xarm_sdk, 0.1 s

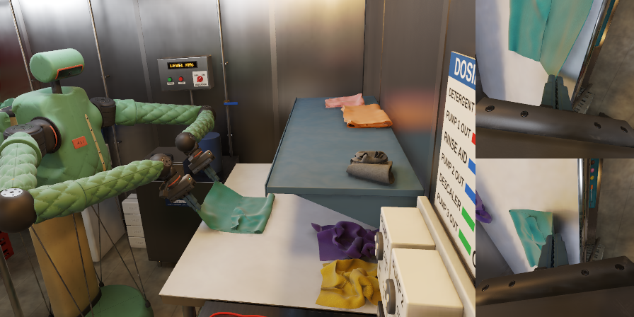R 727 -161 989, 54 12 -83, -82 -14 -56, 2. L 705 103 989, 59 0 -81, -81 -2 -59, 2. Base. Camera 1308 -1341 1646, -30 89 -34, 95 30 -8
right.set_servo_cartesian([727.4, -160.6, 989.1, -146.1, 1.5, -79.4])
right.set_gripper_position(14)
left.set_servo_cartesian([705.2, 103.1, 988.6, -143.7, -0.7, -89.1])
left.set_gripper_position(12)
base.move(0.0, 0.0, 0.0)

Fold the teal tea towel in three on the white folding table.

right.set_servo_cartesian([743.4, -160.1, 1009.0, -152.2, 2.4, -79.7])
right.set_gripper_position(1)
left.set_servo_cartesian([720.9, 105.2, 1009.8, -150.2, -1.4, -89.0])
left.set_gripper_position(2)
